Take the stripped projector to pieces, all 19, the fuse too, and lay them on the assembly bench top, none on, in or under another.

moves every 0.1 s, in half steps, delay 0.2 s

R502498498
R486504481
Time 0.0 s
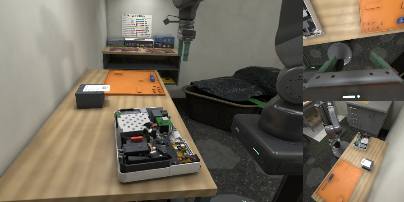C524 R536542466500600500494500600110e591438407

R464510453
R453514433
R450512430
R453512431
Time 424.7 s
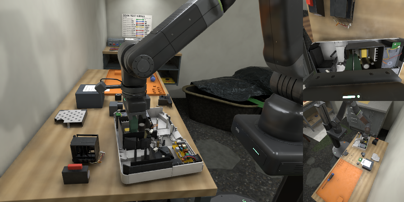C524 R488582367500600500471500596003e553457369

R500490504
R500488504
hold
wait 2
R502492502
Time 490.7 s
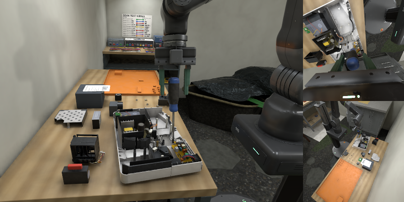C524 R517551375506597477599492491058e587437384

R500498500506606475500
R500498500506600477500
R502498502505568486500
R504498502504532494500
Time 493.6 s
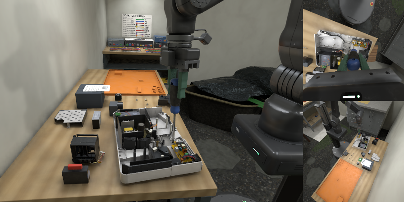C524 R518550370503600491554491416032e591436381

R507500487508480503500
R507500487508482503500
hold
R504502498500496500500
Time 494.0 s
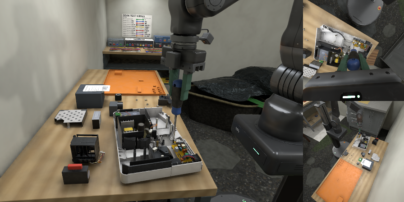C524 R519550368500600498564498423032e593436379

hold
R502502500
R502502500500500498508
R500502500
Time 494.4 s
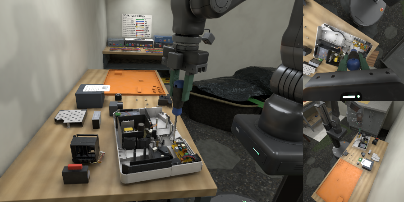C524 R520550367499600500568501426032e593436379

hold
R500500498
R500500496
hold
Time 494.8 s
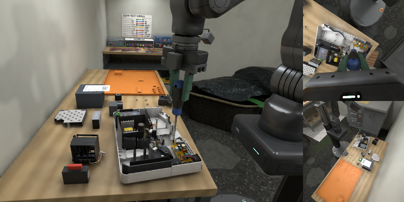C524 R520550367500600500568500426033e593436379

hold
R502500500
hold
R502500500498498500490
R502502500
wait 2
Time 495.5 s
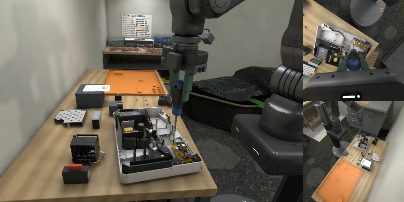C524 R520550366500600501568501426033e593436379

R504504498498492498500
R504504500498454498500
R504504500498414498500
R502504500500396498500
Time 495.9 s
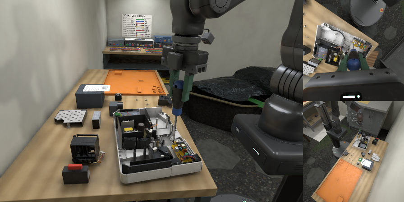C524 R520550366500600500569501428032e593436379

R502502500500400498500
R502502500498436498500
R502502500498476498500
hold
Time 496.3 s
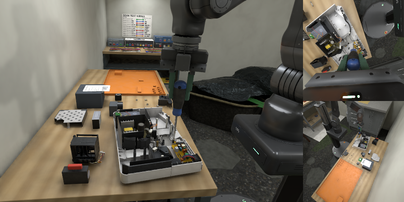C524 R520550366500600501599501489032e593436379

hold
R504502500498456498500
R504502498498410498500
R504504498500394498500
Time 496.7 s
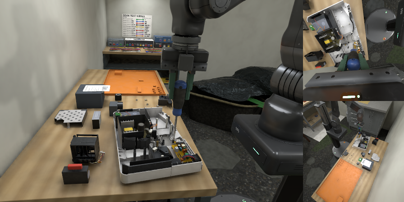C524 R520550366500600500600500500032e593436379

R502504500500394498500
R502504500498394498500
R502504500498392498500
R502504498498392498500
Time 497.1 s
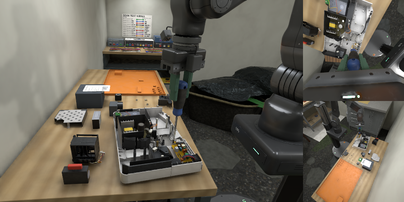C524 R520550366500600501575500567032e593436379

R502504498498394498500
R502504498498394498500
R502504500498392500500
R504504500498392500500
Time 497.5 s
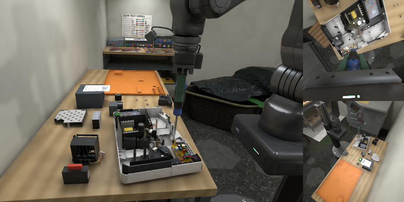C524 R520550366500600501504499600032e593436379

R502504500498392498500
R502504498500392498500
R502504498498394498500
R502504500498394498500
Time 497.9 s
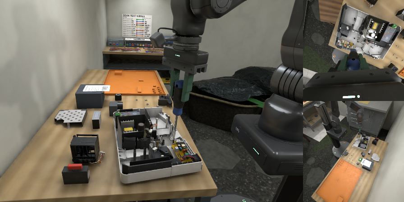C524 R520550366499600500430499571032e593436379

R502504500498392498500
R502504500498392498500
R502504500500394498500
R502504500500394500500
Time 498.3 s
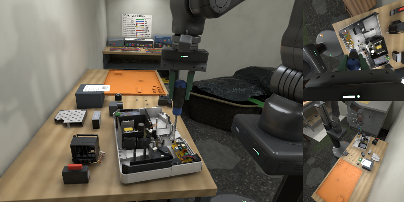C524 R520550366500600500400500499032e593436379

R504504500498392500500
R502504500498392498500
R502504500500392498500
R502504500500394498500
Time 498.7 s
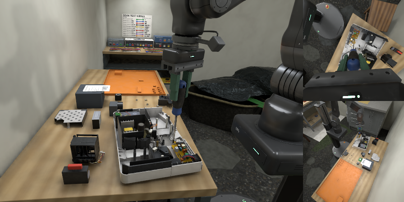C524 R520550366499600500432500427032e593436379

R504504500500400500500
R502504500498438498500
R502504500498478498500
hold
